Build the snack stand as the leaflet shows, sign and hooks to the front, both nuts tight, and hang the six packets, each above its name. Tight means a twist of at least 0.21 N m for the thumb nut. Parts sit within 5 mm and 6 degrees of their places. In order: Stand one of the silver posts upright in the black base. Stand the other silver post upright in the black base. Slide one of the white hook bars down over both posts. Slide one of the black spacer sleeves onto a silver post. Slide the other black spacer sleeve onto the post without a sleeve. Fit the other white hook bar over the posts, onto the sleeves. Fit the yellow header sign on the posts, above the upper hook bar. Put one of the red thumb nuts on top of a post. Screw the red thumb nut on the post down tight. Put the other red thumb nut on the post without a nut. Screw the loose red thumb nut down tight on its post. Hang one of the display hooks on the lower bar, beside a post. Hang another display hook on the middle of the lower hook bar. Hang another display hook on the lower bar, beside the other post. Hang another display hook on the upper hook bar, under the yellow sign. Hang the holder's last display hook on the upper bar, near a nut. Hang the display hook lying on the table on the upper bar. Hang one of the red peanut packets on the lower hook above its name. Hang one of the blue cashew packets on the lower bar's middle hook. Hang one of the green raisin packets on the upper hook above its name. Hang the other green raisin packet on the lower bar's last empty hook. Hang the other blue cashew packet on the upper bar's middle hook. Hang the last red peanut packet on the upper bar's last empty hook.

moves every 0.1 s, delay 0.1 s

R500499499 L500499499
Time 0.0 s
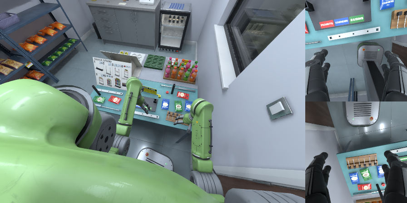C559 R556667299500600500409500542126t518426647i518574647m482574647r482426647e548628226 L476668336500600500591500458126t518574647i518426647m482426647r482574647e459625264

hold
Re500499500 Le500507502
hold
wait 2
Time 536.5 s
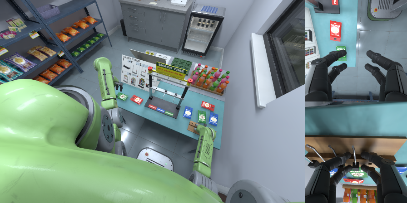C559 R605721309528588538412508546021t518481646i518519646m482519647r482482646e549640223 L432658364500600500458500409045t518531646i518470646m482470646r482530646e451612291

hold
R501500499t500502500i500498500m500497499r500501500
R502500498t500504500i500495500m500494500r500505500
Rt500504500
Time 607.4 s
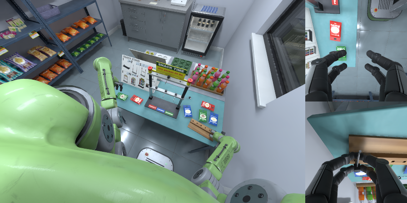C559 R629719294524588542413500549000t519492644i518503641m482515647r482489644e555639225 L432657364500600500458500409045t518531646i518470646m482470646r482530646e451611291

R499506499499501499500
R500499499500500500500i500488494m500475487r500521490
hold
R501500499500500501500
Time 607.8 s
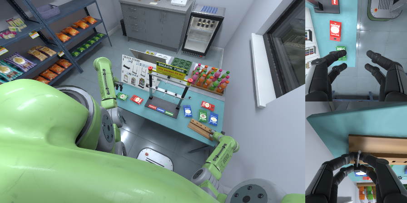C559 R630718295525587542413500550000t519492644i518503641m482515646r482489644e555639226 L433657364500600500458500409045t518531646i518470646m482470646r482530646e452611291

hold
hold
hold
R499497499t500512494i500487494m500474487r500522489
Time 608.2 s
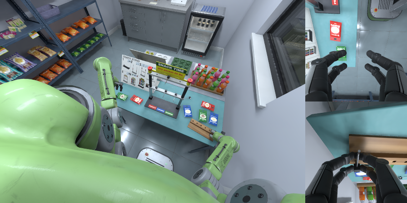C559 R630719294524587542413500550000t519492644i518503641m482515646r482489645e555639225 L432657364500600500458500409045t518531646i518470646m482470646r482530646e451611291

R499496499
R500494499
R501493499i500488494
R501493500t500511494m500475488r500521490
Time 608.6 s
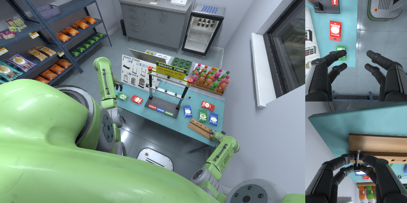C559 R630717294524587542413500550000t519492644i518502641m482515646r482489644e554638225 L432657364500600500458500409045t518531646i518470646m482470646r482530646e451611291

R500493500i500489494m500476488
R500493500r500520490
R500493499
R500495499
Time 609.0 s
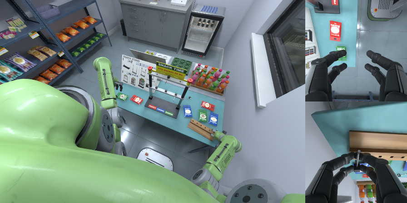C559 R630714295524587542413500550000t519492644i518502641m482515646r482489645e554638225 L432657364500600500458500409045t518531646i518470646m482470646r482530646e451611291

hold
Rr500521490
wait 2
R492492503e497494498
R484484507500499500500
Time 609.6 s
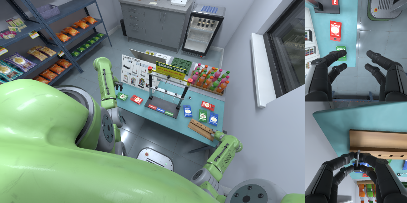C559 R630713295524587542413500550000t519492644i518502641m482515646r482489645e554638225 L432657364500600500458500409045t518531646i518470646m482470646r482530646e451611291

R476476511500498500500
R471471514501498501500
R468466514501497501500
R467465512501497501500
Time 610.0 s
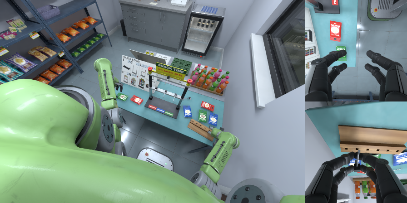C559 R621706299523587542413500549000t519492644i518502641m482515646r482489645e549636222 L432659364500600500458500409045t518531646i518470646m482470646r482530646e451612291

R467465511501497501500
R467466511501497501500
R466465512501497501500
R466465513501497502500e498496493
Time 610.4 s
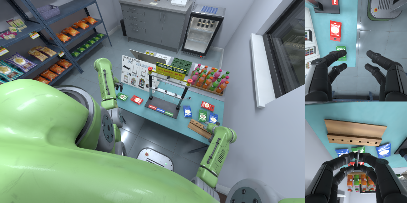C559 R607691305521587544411499545000t519492644i518502641m482515646r482489645e545633217 L432659364500600500458500409045t518531646i518470646m482470646r482530646e451612291

R468465512501497502500e500498496
R469466512501497502500e502497498
R468466512501497501500
R466466513501498501500
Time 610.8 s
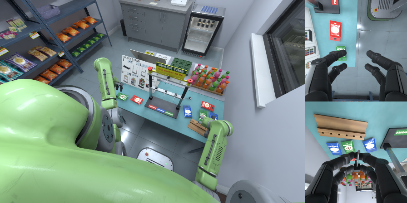C559 R593677311519587546409497542000t519492644i518502641m482515646r482489645e545631214 L432658364500600500458500409045t518531646i518470646m482470646r482530646e451611291

R465467515501498501500
R466466517
R467466517
R467465516
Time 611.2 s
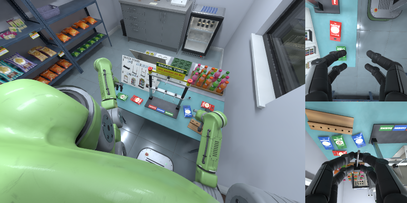C559 R579663318517586547408497540000t519492644i518502641m482515646r482489645e547628216 L432658364500600500458500409045t518531646i518470646m482470646r482530646e451611291

R467465516
R468466515
R468465515
R468464516
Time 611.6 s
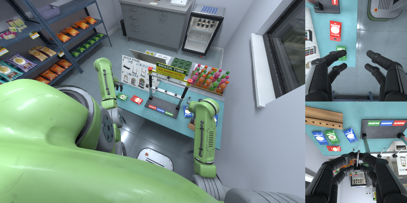C559 R565649325517586547408497540000t519492644i518502641m482515646r482489645e548624224 L432658364500600500458500409045t518531646i518470646m482470646r482530646e451611291

R468466517
R467468518
R467470518
R468472518
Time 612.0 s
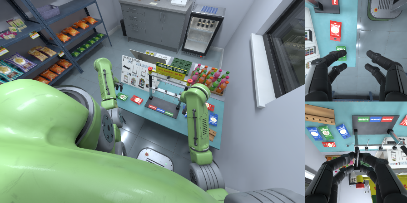C559 R552634333517586547408497540000t519492644i518502641m482515646r482489645e547618236 L432658364500600500458500409045t518531646i518470646m482470646r482530646e451611291

R468478520
R467484522
R465490525
R463494528
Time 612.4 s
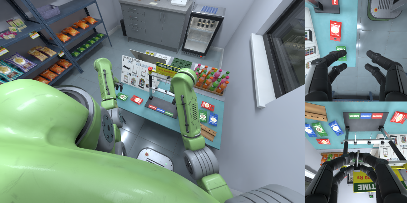C559 R538625342517587547408497540000t519492644i518502641m482515646r482489645e542610248 L432658364500600500458500409045t518531646i518470646m482470646r482530646e452611290

R461498530
R460500530
R462502530
R466502530
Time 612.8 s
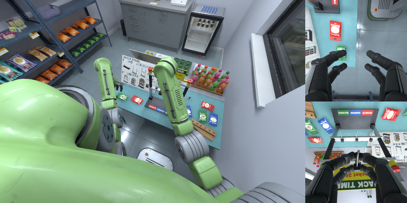C559 R522624356517587546408497540000t519492644i518502641m482515646r482489645e534604261 L433658364500600500458500409045t518531646i518470646m482470646r482530646e452611290

R474505534
R481509537
R490512536
R497513532
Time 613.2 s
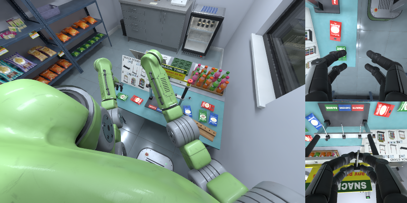C559 R510626371517587546408497540000t519492644i518502641m482515646r482489645e527597273 L433658364500600500458500409045t518531646i518470646m482470646r482530646e452611290

R501511524
R502508517
R503504508
hold
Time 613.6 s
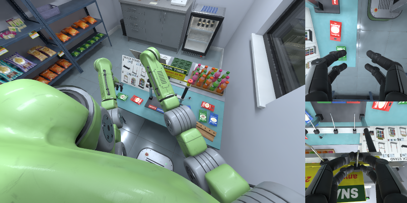C559 R509631382517587546408497540000t519492644i518502641m482515646r482489645e525593281 L433658363500600500458500409045t518531646i518470646m482470646r482530646e452611289

hold
hold
hold
hold
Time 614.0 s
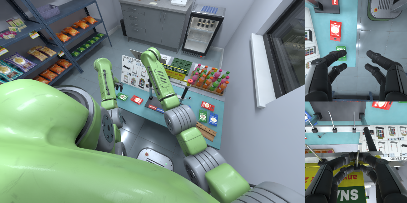C559 R510631383517587547408496539000t519492644i518502641m482515646r482489645e525594282 L433658364500600500458500409045t518531646i518470646m482470646r482530646e452611290

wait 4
R501499497
R501499496
R500499495
R500499495
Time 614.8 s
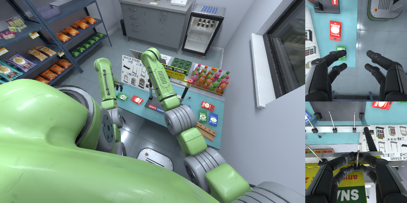C559 R510631382517586547408496539000t519492644i518502641m482515646r482489645e526594281 L433658364500600500458500409045t518531646i518470646m482470646r482530646e452611290

R500500495
hold
hold
hold
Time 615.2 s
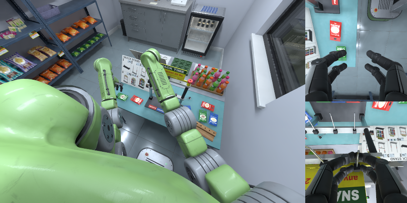C559 R509631381517586547408496539000t519492644i518502641m482515646r482489645e526595280 L433658364500600500458500409045t518531646i518470646m482470646r482530646e452611290

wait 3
R500498499
hold
R500500499
R501502498
